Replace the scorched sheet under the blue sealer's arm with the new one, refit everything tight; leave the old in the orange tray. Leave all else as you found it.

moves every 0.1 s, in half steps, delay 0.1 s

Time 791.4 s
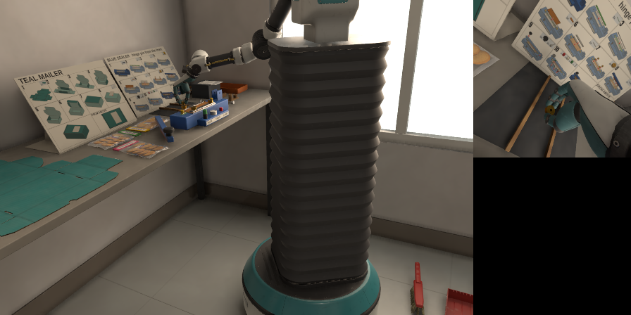C523 R430615704501600500410500544014t515532624i524560625m506563625r490541557l479539552e526550666

hold
hold
Rr499501499l500501499
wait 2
R505492490500486502500
R512488483500472502500
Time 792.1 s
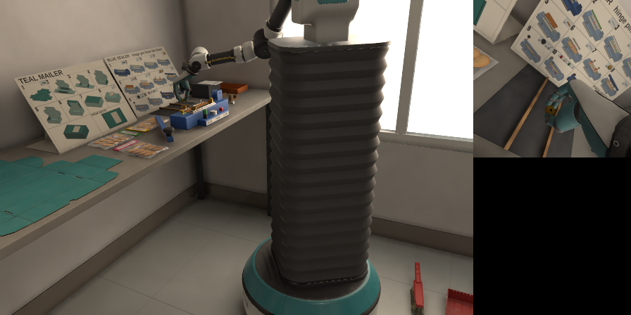C523 R430613704501600500410501543014t515532624i524560625m506563625r490542556l478541551e528550667

R518486480500458500500
R522486478500452500500
R522484474500448500500
R522482474498446500500
R522482474498446500500
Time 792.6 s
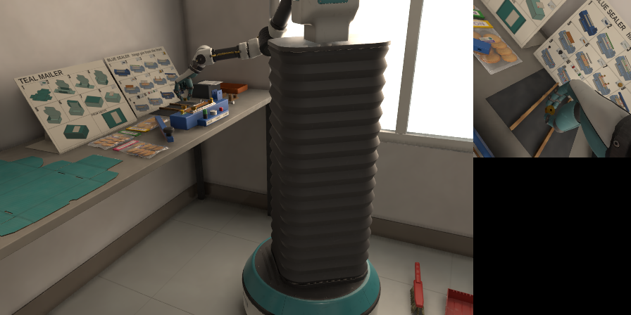C523 R434610699500600501400500507014t515532624i524560625m506563625r490542556l478541551e535547676

R520484474500448500500
R521484472500448500500
R521484472498446500500
R520484474498446500500
R520484474500448500500
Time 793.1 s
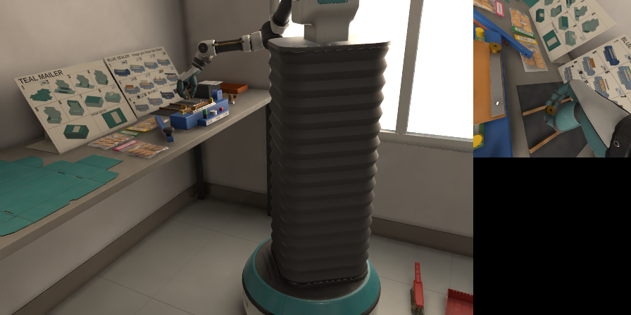C523 R439607692500600500408500461014t515532624i524560625m506563625r490542556l478541551e536542682

R522484474500448498500
R522484474500448498500
R520484474498448500500
R521484472498446500500
R521486472500446498500
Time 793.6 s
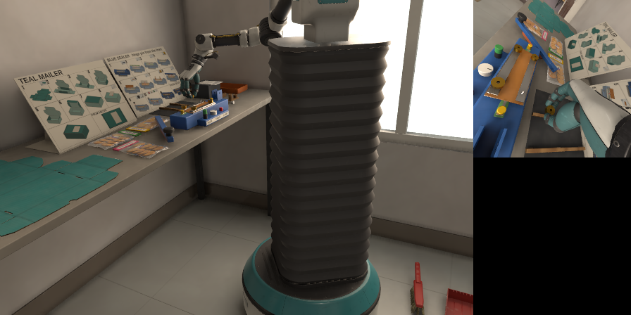C523 R444604686499600500434500425014t515532624i524560625m506563625r490542556l478541551e533539683

R521484472500448498500
R521484472500448500500
R522486474500448500500
R522486474500448500500
R522486474500448498500
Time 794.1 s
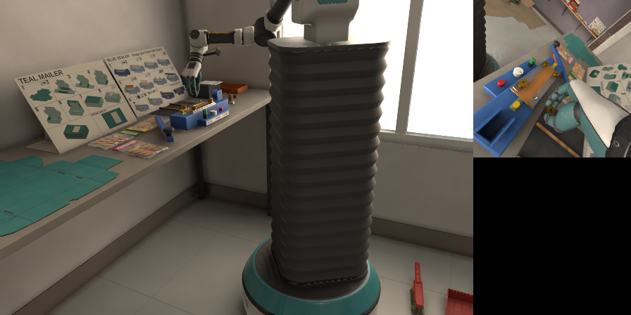C523 R450602680499600501474500403014t515532624i524560625m506563625r490542556l478541551e527540680

R522484474500448498500
R520486474500452498500t502510497m500495498r500501500l500501500
R516490479500462500500
R512494483500470500500
R509504489500482498500
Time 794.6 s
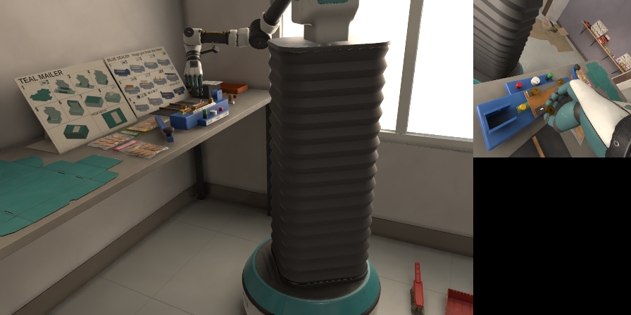C523 R454599675499600500511500401014t516532624i524560625m506563625r490543556l478542551e523541676

R505512492500492498500
R504510496
R502502498500498500500
hold
hold
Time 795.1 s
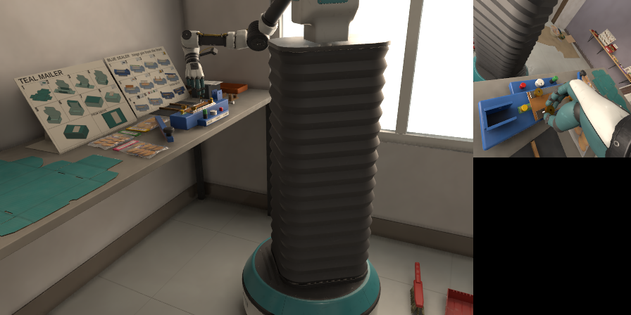C523 R455602673500600500520500402014t516532624i524560625m506563624r490543556l478542551e521542673

hold
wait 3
R504502498
R504508500
R504508500
Rt500509497
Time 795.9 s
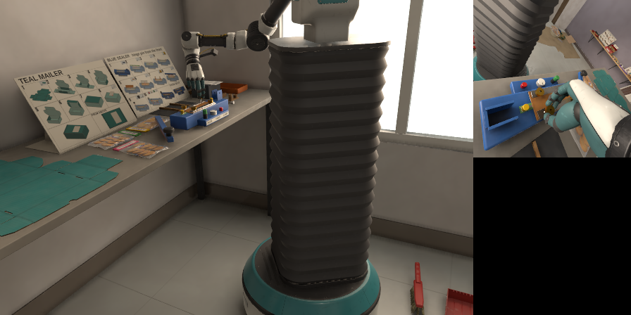C523 R455603674500600500520500402014t516532624i524560625m506563624r490543556l478542551e520542672

R500500496
hold
R502498496
R504498496
hold
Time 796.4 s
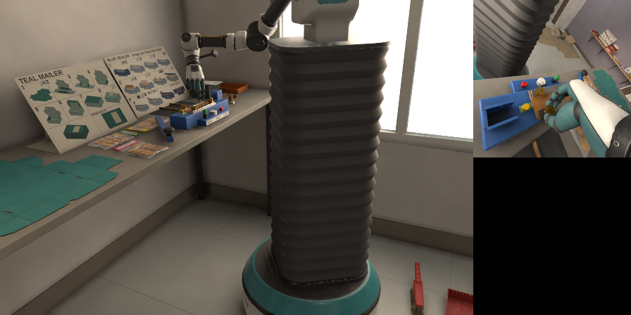C523 R455604673500600500520500402015t515531624i524559625m506563624r490543556l478542551e520543672

R504498500
hold
R502498502
R500498500
R498498500
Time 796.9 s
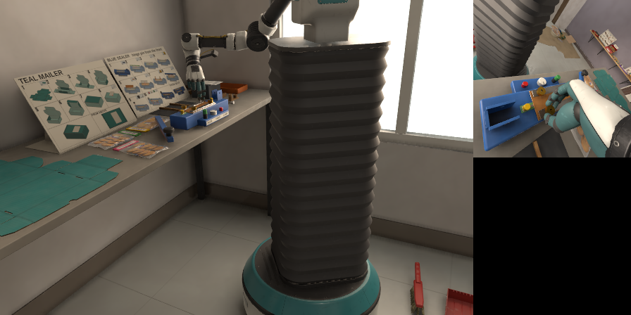C523 R455604674500600500520500402014t515532623i524559625m506563624r490543556l478542551e520543672

R498498498
R498500496
R500500496
R502502498
hold
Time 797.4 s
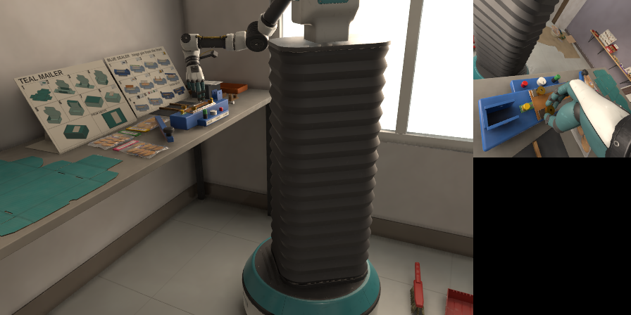C523 R455605673500600500520500402014t515532623i524559625m506563624r490543556l478542551e520543672

hold
R502496498
hold
hold
hold
hold
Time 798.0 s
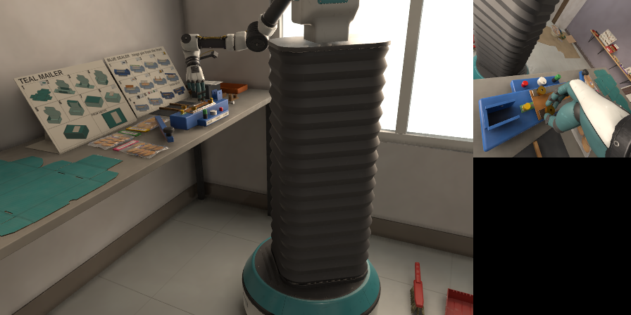C523 R455605673500600500520500402014t515531623i524559625m506563624r490543556l478542551e520543672

hold
R502498498t502511497m499494497
R502500498500508500500t502512497
R502500498502546500500
R502498500502586500500t501513497i499493498m500494498
R502496500500606502500
R502496500500610502500t500510497
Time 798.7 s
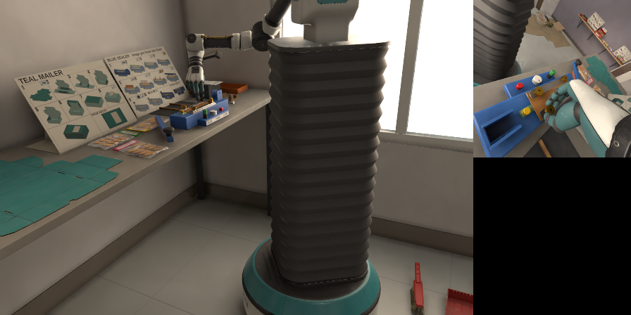C523 R455606674501600501482501402014t516533624i524560626m506562624r490543556l478542551e534542681

R502498498500602502500t501507498i499494498m500495498
R500498498500592502500t501504499i499495499m500496499
R500498500500588502500t501501500i499496499m500498500
R500498500500586502500i499497499r500500502l501499501
R500498498500584502500t500501500m500499500r500499503l501499502
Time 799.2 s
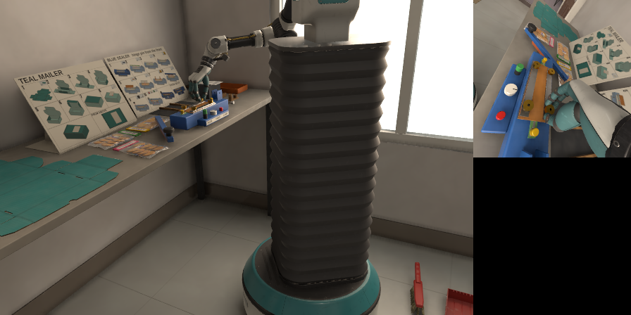C523 R455605673501600500415501447015t516532624i525561626m506563625r490543556l478542551e554541686

R500498498500584500500t499500500i499497499r500499504l501498503
R500498500502588500500r500499503l501499503
R500500500502594500500m501500500r500499503l501499503
R500498500502604500500r500499503
R500498500502610500500l500500502
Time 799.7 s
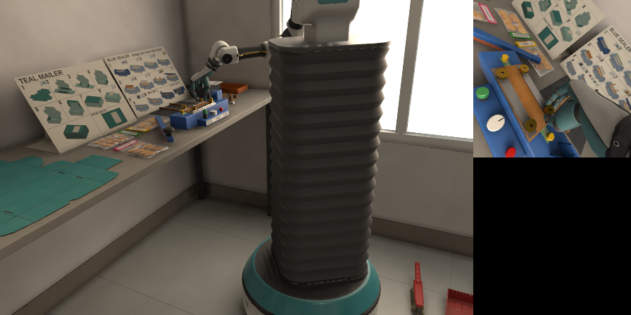C523 R455605673500600499402501520016t515531624i525561626m506563625r490541561l479540555e559554669

R500498500502614500500l500500502
R500498500502616498500r500500501
R502498500502616498500t500501500r500500501
R502498500502614498500t500501500i499498500
R502498500502612498500t500501500i500499500
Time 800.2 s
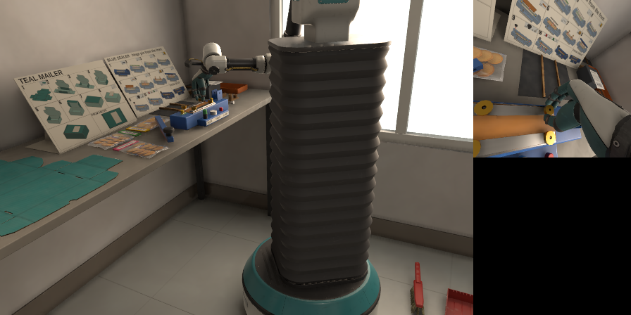C523 R455606674500600499463501593017t515530625i525561626m507563625r490541563l478540557e543564645

R502496498502600498500t500499500i500501500m500501500r500500499
R500496498502528500500t501498500i500503500m500504500
R500496500500446500500t501496500i500506500m500506500
R504498500500396500500t501494499i500509499r500500501l500500501
R504494498500384500500t500496499i499506499r500500502
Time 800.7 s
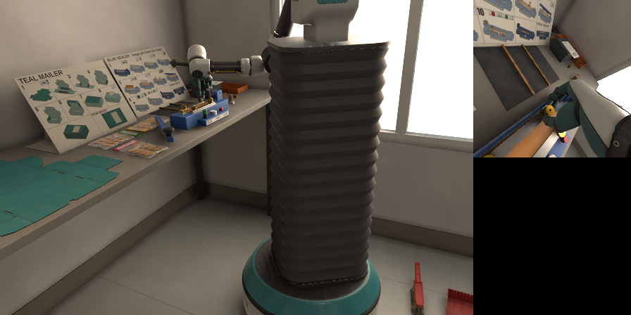C523 R455606674501600499486501599025t515526625i525565626m507568625r490541563l478540558e542564644

R502494498500382500500t500499499
R498496498500384502500t500501500r500500502l500500501
R498496496500382502500
R498496496498384502500
R498494496498390502500l501499501
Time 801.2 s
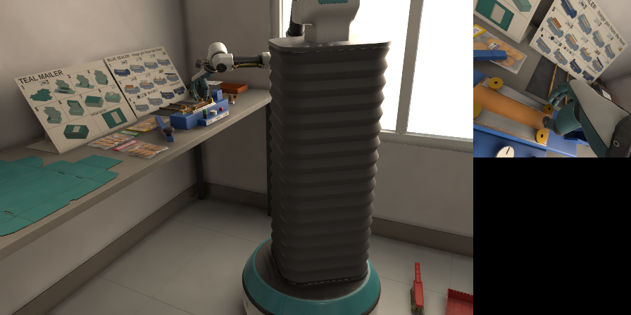C523 R455606674501600501409501543030t515524624i524570625m507569625r490541566l478540559e558556667

R498494496498398502500
R498494496498404502500
R498494496498410502500
R498494496498416502500
R498494498498416500500
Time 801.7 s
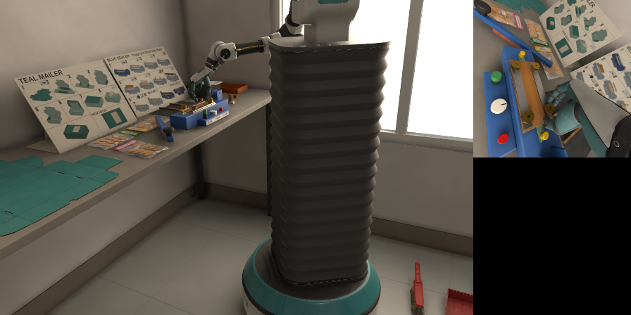C523 R455606674501600501407501462030t515524624i524570625m507569625r490541566l479539560e554542685

R498494498498416500500
R498492496498414502500
R498492496498408502500
R498494496498400500500t500503500i500497500m500497500
R499494494498392500500t500504500i500496500m500496500
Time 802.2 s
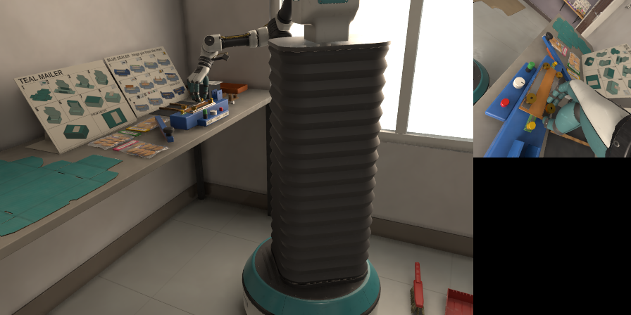C523 R455606674500600502457501409030t515524624i524570625m507569625r490541566l479539560e537542682

R499494494498394500500t500504500m500495500
R499494494498456500500t500504500i500496500m500495500
R500494496500538498500t500504500i500496500m499500500
R506496501500594498500t500502500i500499500m500499500
R506494499500608502500t501514496i499494498m499493497r500500498l500501498
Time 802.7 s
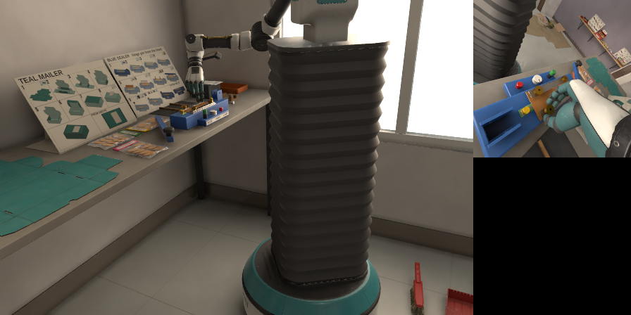C523 R455606674501600501486501401019t515530624i524564625m506564625r490541566l479539560e533542680

R502494498500602502500t502524491i498489496m500486495r500500497l501500497
R500494498500594502500t503526489i498487496m499484493
R498494498500586502500t503522491m499483493r500500497l501500497
R498494498500582502500t502521492m499484494r500500497
R498494498500582502500t501517494i498490497m500488495l500500498
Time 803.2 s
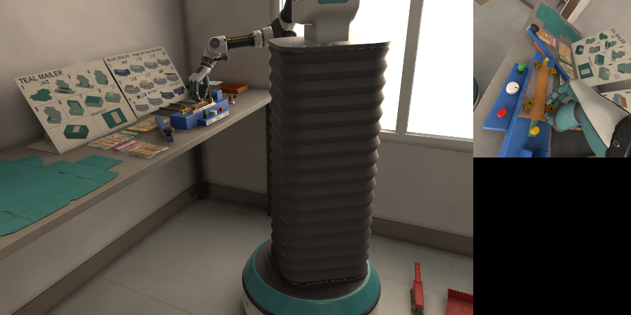C523 R455606674501600501418501443012t516535623i524563625m505563625r490540562l479539556e553540686

R498494498500584502500t499510497i499495499m501494498r500500497l500500498
R498494498502588502500t499507498i499496499m501495498l500500498
R500496498502592502500t499504499i499498499m501497499r500501497l500501498
R498496500502600500500t498502499i499499499m500498499l500501498
R498496500502610500500t498501499
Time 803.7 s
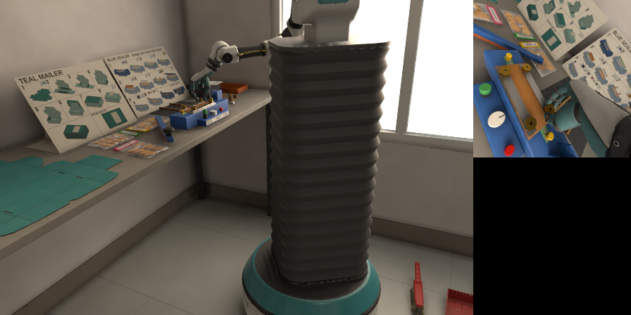C523 R455606673501600499400501506014t516533624i524563625m506563626r490540559l479540553e559550676

R498496500502614500500r500501500l500501500
R500496500502616500500t500507498i499496499
R498496498502614498500t502512497i499494499m500496499
R498498498502614498500t503516495i499492498m500494498
R498496498502614498500t502507498i500497499m500498499
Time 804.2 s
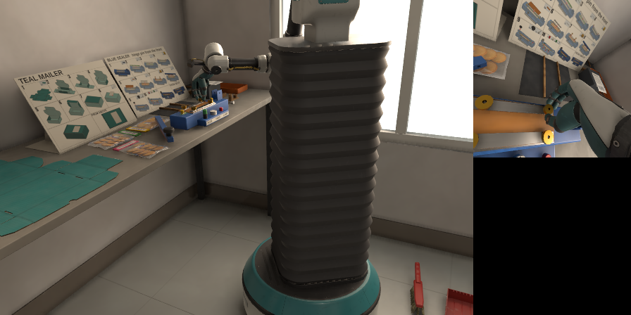C523 R455606674500600499457501590014t513532624i523563625m506560625r490542558l478541553e544564646

R498496500502612498500t500499500i500501500m500502500
R498496502502582498500t501497500i500503500m500504500
R498496502502540498500
hold
Rt501501500i500498500
